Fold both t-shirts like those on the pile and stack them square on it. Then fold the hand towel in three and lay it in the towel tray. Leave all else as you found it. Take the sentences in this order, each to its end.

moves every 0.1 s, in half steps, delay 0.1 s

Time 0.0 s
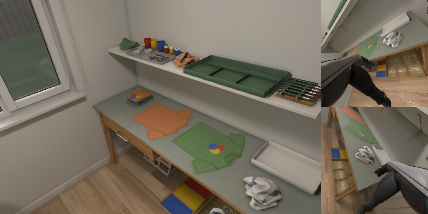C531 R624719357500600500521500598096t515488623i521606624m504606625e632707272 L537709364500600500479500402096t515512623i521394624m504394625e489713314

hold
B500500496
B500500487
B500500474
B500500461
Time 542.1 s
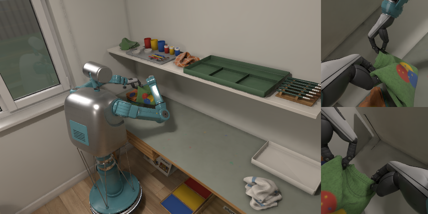C531 R465702676500587549501451587000t514545621i523557626m504556625e484721582 L434708676533591523425540448000t519457622i521440626m503445625e340692691

hold
Ri496470484
Rm501485492
hold
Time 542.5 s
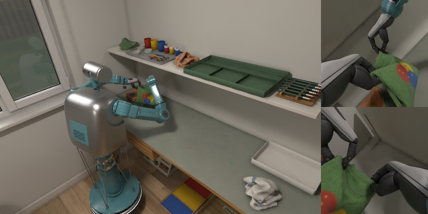C531 R465702676500587549500451587000t514546621i523557626m504556625e484721582 L434708676533591523425540448000t519457622i521440626m503445625e340692691

hold
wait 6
Le510538492
Le520576481
Le526594470
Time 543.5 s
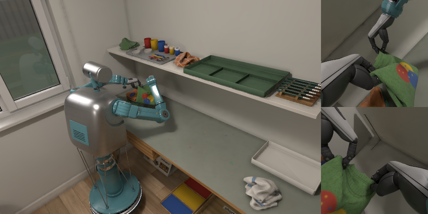C531 R465702676500587549500451587000t514546621i523557626m504556625e484721582 L434708676533592523425540448000t519457622i521440626m503445625e341694691

Le532592461
Le536588454
Le537582446
Le541576439
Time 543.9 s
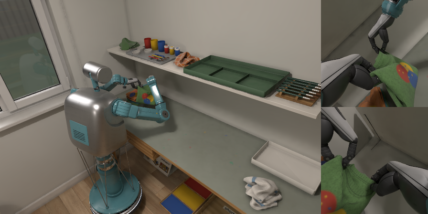C531 R465702676500587549500451587000t514546621i523557626m504556625e484721582 L434708676533592522425540448000t519457622i521440626m503445625e347714683

Le544570431
Le545562425
Le548554420
Le549546414
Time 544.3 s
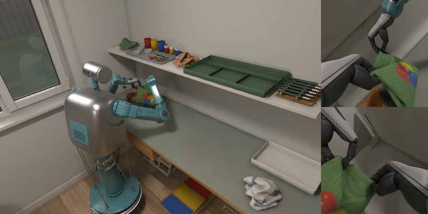C531 R465702676500587549500451587000t514546621i523557626m504556625e484721582 L434708676534592522425540448000t519457622i521440626m503445625e356729669

Le547534415
Le531518445
L500500500
hold
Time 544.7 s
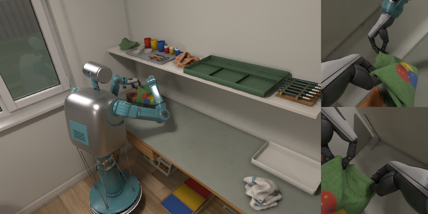C531 R465702676500587549500451587000t514546621i523557626m504556625e484721582 L434708676533592522425540448000t519457622i521440626m503445625e365736653

hold
hold
hold
hold
hold
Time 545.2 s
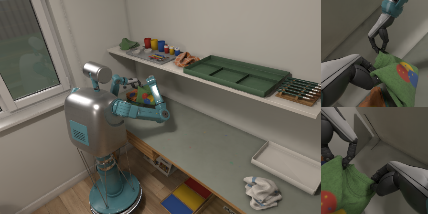C531 R465702676500587549500451587000t514546621i523557626m504556625e484721582 L434708676533591523425540448000t519457622i521440626m503445625e365736653

L500500500
R493498503500502500500 L495498507
R481494513500508500500 L481494523500504500500e478494528
R463488523500514500500 L467488544500508498500e456488559
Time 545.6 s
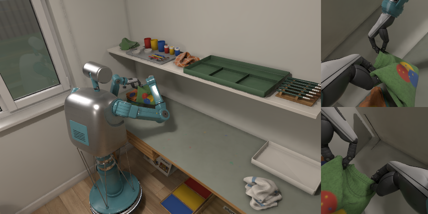C531 R464701676501587549502451587000t514546621i523557626m504556625e484721582 L434708677533591523425540448000t519457622i521440626m503445625e365736654

R444482534500520500500 L454484568500512498500e431478582
R435478538502524498500 L449482582500516498500e413468593
R431474541502524498500 L449478586500516498500e409464582
R433476538502522500500e456470571 L450478580500514498500e428470555
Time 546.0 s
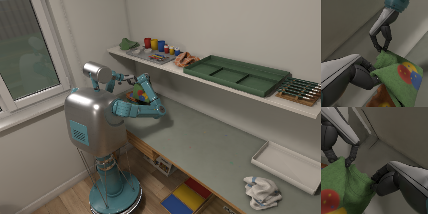C531 R453698684508587549514451586000t514546621i523557626m504556625e477719594 L424704691536591520420541456000t520457622i521440626m503445624e351732669

R447480530502520500500e471462553 L459478565500512498500
R466486520500514498500e485464534 L471484543500508500500
R484494509e495480515 L486492522
R495498503
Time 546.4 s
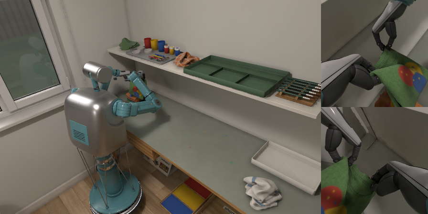C531 R443694689514587548524450583000t514546621i523557626m504556626e470712606 L417701703538591517418542462000t520457622i521440626m503445624e340727678

hold
hold
hold
hold
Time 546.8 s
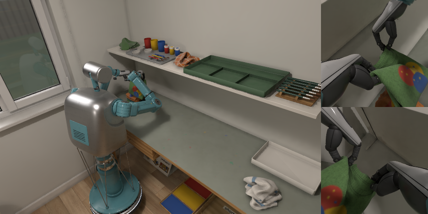C531 R443694690514587548524450583000t514546621i523557626m504556626e470711607 L417700703538591517418542462000t520457622i521440626m503445624e340726678

hold
hold
hold
hold
hold
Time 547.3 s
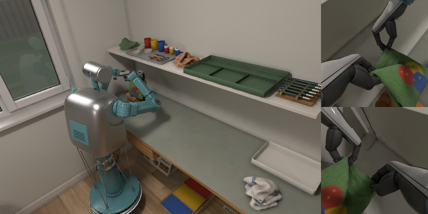C531 R443694690514587548524450583000t514546621i523557626m504556626e470711607 L417700703538591517418542462000t520457622i521440626m503445624e340726678

hold
hold
hold
hold
Le507504493
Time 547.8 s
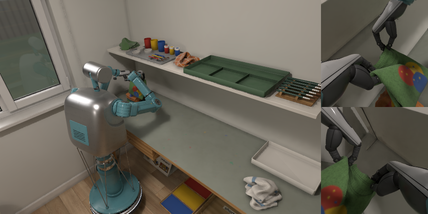C531 R443694690514587548524450583000t514546621i523557626m504556626e470711607 L417700703538591517418542462000t520457622i521440626m503445624e340726678

Le526512483
Le540516475
Le544516472
hold
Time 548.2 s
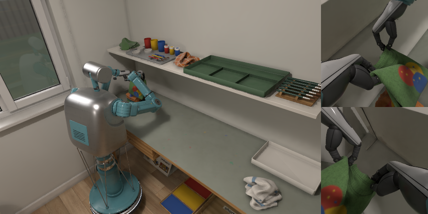C531 R443694690514587548524450583000t514546621i523557626m504556626e470711607 L417700703538591517418542462000t520457622i521440626m503445624e345728675

hold
L500500502502500500500
hold
L500500500
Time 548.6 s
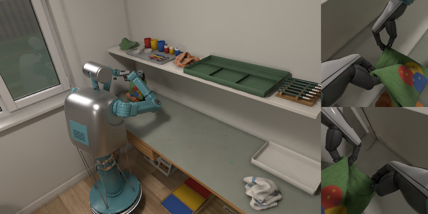C531 R443694690514587548524450583000t514546621i523557626m504556626e470711607 L417700703538591518418542462000t520457622i521440626m503445624e348729673

hold
hold
hold
hold
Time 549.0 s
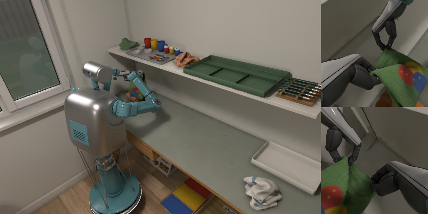C531 R443694690514587548524450583000t514546621i523557626m504556626e470711607 L417700703538591518417542462000t520457622i521440626m503445624e348729673

hold
hold
R494502509500502500500e503488505 L491502513
R486504520500504500500e502476511 L484504528500502500500e468494516
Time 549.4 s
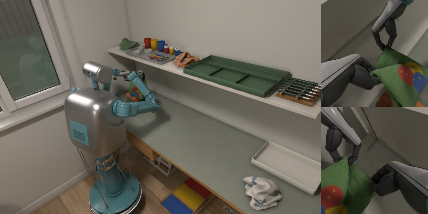C531 R443694690514587548524450583000t514546621i523557626m504556626e470711607 L417700703538591518418542462000t520457622i521440626m503445624e348729673

R477508532500506500500e486480520 L475504542e459490523
R470510539500508502500e470488527 L470504551498504500500
R467512542500508502500 L469506553
R467510544500508500500 L469508553500502500500
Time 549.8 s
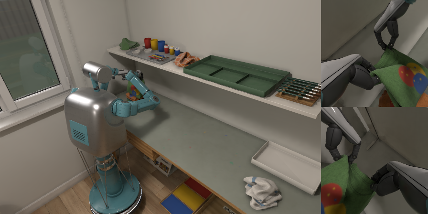C531 R438696697516587547529451582000t513546621i523557626m504556626e467708610 L411701713539591516417542464000t520457622i521440626m503445624e341728676

R467512544500508500500 L467506555500502500500
R467512542500508500500 L465504554500504500500
R473510535500508500500e471478523 L471502545
R481506525500506500500e486470518 L479502533
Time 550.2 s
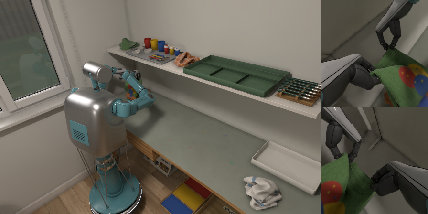C531 R431698706518587545534451581000t513546621i523557626m504556626e458706617 L405703724539591515416542466000t520457622i521440626m503445624e336726679

R489502512e496480507 L491502517
L497502506500500500500
L500500502
hold
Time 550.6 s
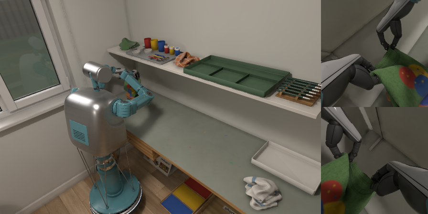C531 R429699708519587545535451580000t513546621i523557626m504556626e456701619 L403703727539591515416542467000t520457622i521440626m503445624e335725680

hold
hold
hold
hold
hold
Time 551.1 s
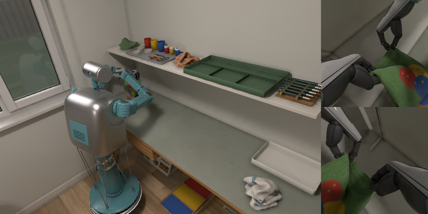C531 R429699708519587545535451580000t513546621i523557626m504556626e456701619 L403703727539591515416542466000t520457622i521440626m503445624e335725680

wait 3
R500510500498502502500 L500514498500502500500
R502520500e506498499 L505528497502504500500
R504528503498504500500e511492498 L508542500502506500500
R509534508496506501500e506494499 L513548505500508500500
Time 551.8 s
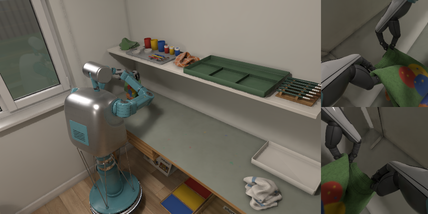C531 R429701709519588544536452580000t513546621i523557626m504556626e457702619 L403706727539591515415542468000t520457622i521440626m503445624e334726679

R517540520493506503500e504490501 L519544516500512502500
R530544532493506505500e502488502 L527540528499518504500
R546546546491508504500e499480506 L534536535499522504500
R551550551489508506500e496468509 L537536538499522504500i498531485
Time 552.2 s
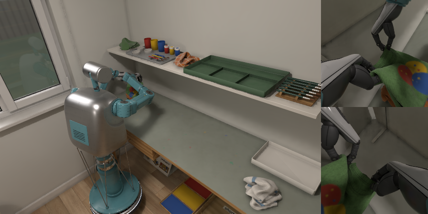C531 R434711714519590539541457580000t513546621i523557626m504556626e458700619 L408716731539592510411540478000t520457622i521440626m503446624e335727678

R548556546489508506500e492466511 L535540538499522506500
R541556539491508506500e484472511 L533540531499520506500
R529550528493508507500e479480512 L524536523499516504500t500467481
R519538520493506505500e480486510 L515528515502512502500
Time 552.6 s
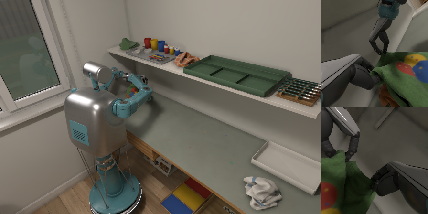C531 R442721722518593531547464581000t513546621i523557626m504556626e455693621 L415723737537593504408537490000t521457622i521440626m503447624e341719682

R508522512e487492506 L506516509502508502500
hold
L500500500
hold
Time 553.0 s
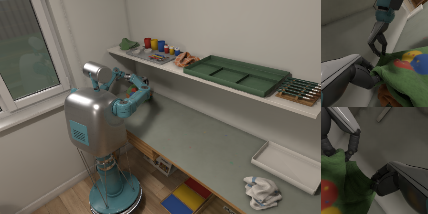C531 R445726724517595527550468581000t513546621i523557626m504556626e452691623 L417727739536593502407536497000t521457622i521440626m503447624e344715683

R502500500 Lm502511494
hold
hold
hold
R502500500
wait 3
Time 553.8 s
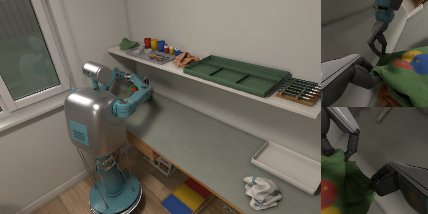C531 R445726724517595527550468581000t513546621i523557626m504556626e452691623 L417727739536593502407536496000t521457622i521440626m504447624e344715683

R502506502 L502504502500504500500
R504514503498502502500e493496503 L501512504500508500500
R507522505495504503500e487492506 L503518507500512502500
R509526508495506503500e480496508 L504522509500516502500
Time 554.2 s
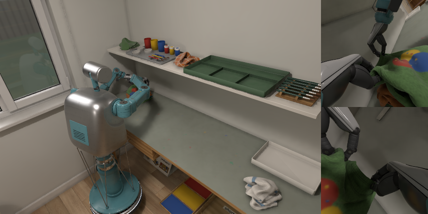C531 R445728725516595526551469580000t513546621i523557626m504556626e452691623 L417729740536593500407536500000t522457622i521440626m504447624e344714684

R508528510495506503500 L506524511500518502500
R510528510495506503500 L506522511500518502500
R507524507495506503500 L506518509500514502500
R505518505 L504514503502510502500
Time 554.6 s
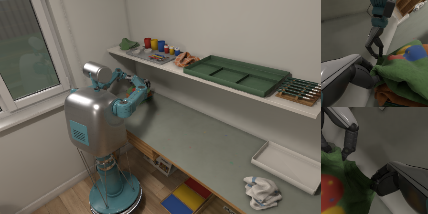C531 R447733727515596523554473579000t513546621i523556626m504556626e447691625 L418733741535594496407535510000t522457622i521440626m504447624e349703687

R504510503 Le513452505
hold
R500500500 L500500500500500500500
hold
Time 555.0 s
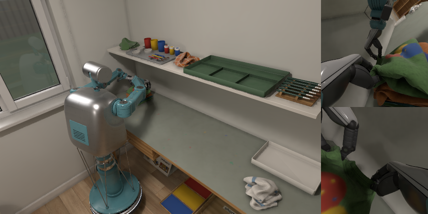C531 R448736727515597521556474579000t513546621i523556626m504556626e443692626 L418735742534594495407534515000t522457622i521440626m504447624e352693688

hold
hold
hold
R502500500t507531482i496471485 L498500502t499468482m501510495e498506502
R504500503t505520491i497479491m501490495 L495500503t497479490i499522491m501505497e496512501
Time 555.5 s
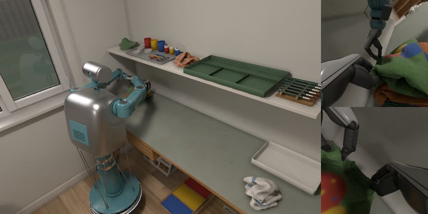C531 R448736727515597521556474579000t513546621i523556626m504556626e443692626 L418735742534594495407534515000t522457622i521440626m504447624e352693688

R503500505t503499500i498496497m501500498 L493502503500498500500t494500499i500507497m500496500e491524502
R503498505t502492503i499500499m501501500 L493500503t492507502i498502499m500495501e491528496
R504498503t503485503i500506499m501506499 L492500500500498500500t491514502i496495499m499490501e490526498
R504500503t502490502i500503500m500503500 L494502499t494509502i498498500m500494501
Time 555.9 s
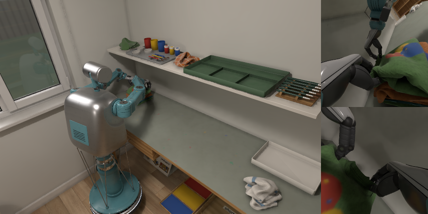C531 R449736728515597521556474579003t514539624i521558625m504558625e442692626 L417735742534594495407534514006t517463624i522441626m504442625e350697688

R502498502t501490500i500507500m500507500 L494500501500498500500t497511500i499493499m500492500
R500498502t500498500i500501500m500501500 L494500501500496500500t500502500i500498500m500499500
R502494502t500495500i500506500m500506500 L495494503500494500500t501505500i501494500m500495500
R502488502502502500500t499499500i500502500m500502500 L495488503500494500500t501501500i501498500m500498500
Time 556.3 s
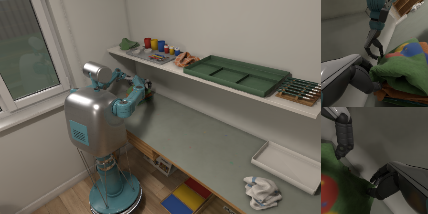C531 R449735728515597521556474579019t516529625i521563625m504563625e442692626 L416735742534594496407534512023t514473625i521435625m504435625e349701687

R502478502t499494500i500507500m500507500 L496478501500492500500t501506500i500493500m500493500
R502472500502500498500t500498500i500501500m500501500 L494472499498492500500t501501500i500499500m500498500
R502466500t500494500i500505500m500505500 L496464501498492500500t500505500i500495500m500495500
R502464500502500498500 L500462502500492500500t500502500i500498500m500498500
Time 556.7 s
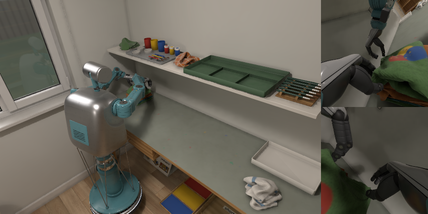C531 R449731729516596522556473578028t515525625i521568625m504568625e442690626 L415730743534594497406534506032t515476625i521430625m504430625e346705687

R500466500502500498500 L500466500500494500500t500504500i500496500m500496500
R500474500 L499474496500496500500m500498500
L498484498
R500496500
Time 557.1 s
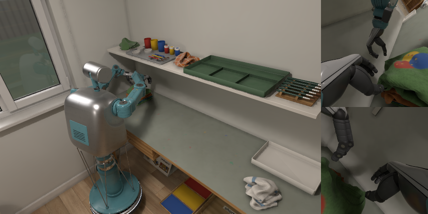C531 R450724729516596524556471578035t515521625i521572625m504572625e444687626 L415723743534594499406534503039t515480625i521426625m504426625e345706687

hold
hold
hold
R493492493502500498500t500496500i500504500m500504500 L500490498500494498500t500504500i500497500m500497500
R487482483505500497500t500498500i500502500m500502500 L501480496500488498500t500502500i500498500m500498500
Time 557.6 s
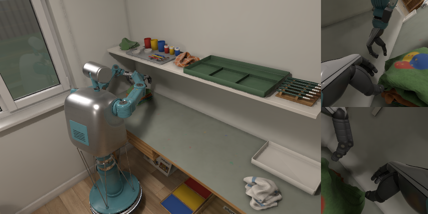C531 R449724729517596524556471578036t515521625i521572625m504572625e444687626 L415723743534594499406534502040t515481625i521425625m504426625e345706687

R481474474505498495500t500494500i500507500m500507500 L499472496501482496500t500507500i500493500m500493500
R478472467505498495500t500499500i500502500m500502500 L497472495501478494500t500502500i500498500m500498500
R476480467505498495500t500494500i500506500m500506500e540492483 L495482493501476494500t500506500i500494500m500494500
R476488469505496495500t500498500i500501500m500501500 L495490493501474494500t500502500i500499500m500499500
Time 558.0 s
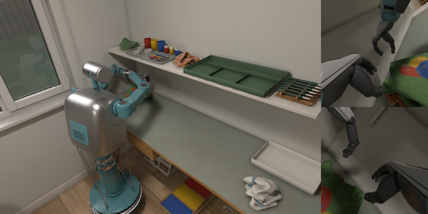C531 R445718723520594528554466577045t515517625i521577626m504577625e452686624 L414717742537593505408537489050t515486625i521420625m504420626e343711686

R475494473505496497500t500493500i500506500m500506500 L495496493501472496500t500507500i500494500m500493500
R476498475505498497500t500498500i500501500m500501500 L495496493501472496500t500502500i500498500m500498500
R476500477505498497500t500494500i500506500m500506500 L493498493501472496500t500506500i500494500m500494500
R478500477505498497500t501498500i500502500m500502500 L495498493501472496500t501502500i500498500m500498500
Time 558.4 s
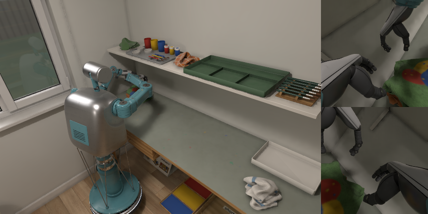C531 R440717717522592533551461577055t515512625i521582626m504582625e457686621 L413716741538592513413540471060t515491625i521416625m504415626e340720682

R481500480505498497500t501493500i500507500m500507500 L495500493501476496500t501507500i500493500m500493500
R489502486t500489500i500511500m500511500 L497500495501482496500t500511500i500489500m500489500
R493502493t500485500i500515500m500515500 L498500498500490498500t500516499i500486500m500485500
R496502497500500500500t500483498i499513499m500516499 Lt500514498i500490499m500486499
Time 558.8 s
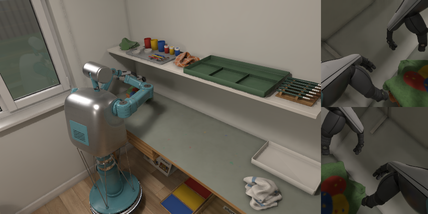C531 R437717714523591535549458576075t515502625i522593626m504592626e460687620 L412716740538591519420543458081t515501625i521405626m504405626e338726679

R498500500i500510499m500511500 Li500493498
Rm500506500 Lm500496500
hold
hold
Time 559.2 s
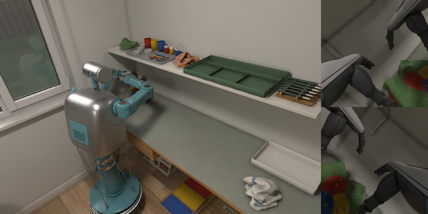C531 R437717714523591536549458576096t515488623i521604625m504606626e460687620 L412716740538591520420542458096t515512623i521395624m504394625e338726678

hold
Ri500502499
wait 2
Li500502501
Lt510493502i500497499m500498500
Lt541469500i501488495m500487498
Lt558439484i503472484m500473492
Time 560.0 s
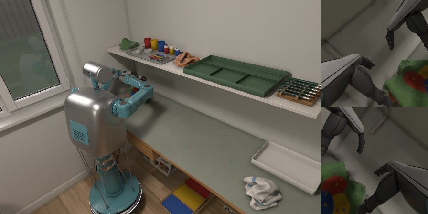C531 R437717714523591536549458576096t515488623i521602625m504606626e460687620 L412716740538591520420542458096t518511623i521395624m504393626e338726679

Lt544417463i505468477m501464483
Lt502415453i504479482m501473484
Lt483443465i502489489m500486489
Lt478472483i501495494m500491492
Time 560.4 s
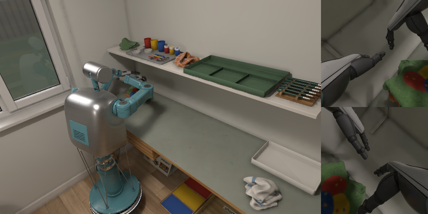C531 R437717714523591536549458576096t515488623i521602625m504606626e460687620 L412716740538591520420542458039t574412582i526362604m504354609e338726679

Lt488493498m500494494
Lt494497500i500497496
Rt501500500 Li500497496
Rt519508502i501512495m500504499
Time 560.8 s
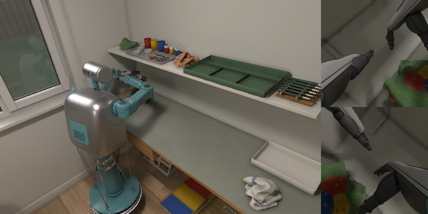C531 R437717714523591536549458576096t515488623i521602625m504606626e460687620 L412716740538591520420542458028t556397575i526360601m504347602e338726679

Rt548540496i502523489m500514497
Rt557570479i504534478m500528492
Rt534588459i504530478m500535484
Rt493579455m500530481
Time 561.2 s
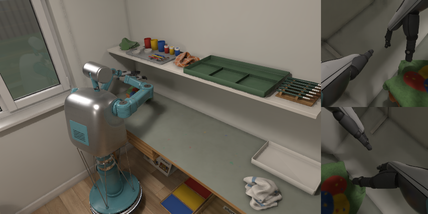C531 R437717714523591535549458576075t573539612i524629612m504629620e460687620 L412716740538591520420542458028t556396574i526360601m504347602e338726679

Rt478549470i502508492m500514489
Rt486520486i501503496m500508492
Rt492507495i500500499
R498504502t495503499 L500502500
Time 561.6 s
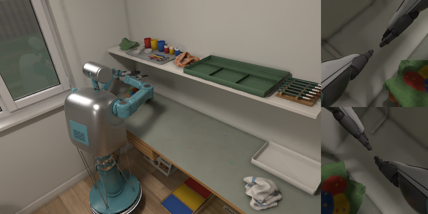C531 R437717714523591536549458576029t560602574i526639602m504652604e460687620 L412716740538591520420542458028t556396574i526360601m504347602e338726679

R498516502t496502501i501505494 L500514500
R498530500t498500502 L500530500
R500544500t499500500i501505494e500516498 L500544502
R500554502500498500500t498501500 L499554504
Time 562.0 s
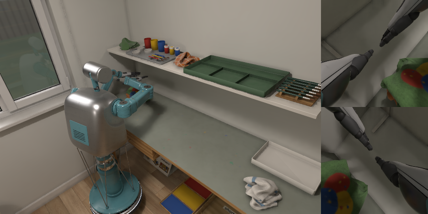C531 R436720714523591535549458576028t556603575i526640601m504653602e459689620 L412719740538591520420542458028t556396574i526360601m504347602e338728678

R500556502t500500499i500499500 L498558502
R500556500 L498558502
R500560500i500503495 L499558504
R502560500 L499556506
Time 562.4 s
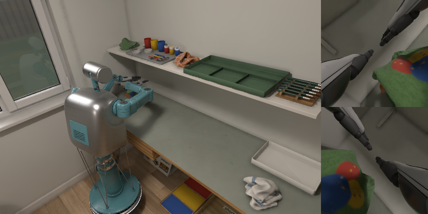C531 R436733714523591536549458576027t555604574i526638603m504653602e459695620 L412732740538591520420542458028t556396574i526360601m504347602e336733674

R502548500 L499548504
R500534500e494510499 L498534502
R498518500 L500516500
hold
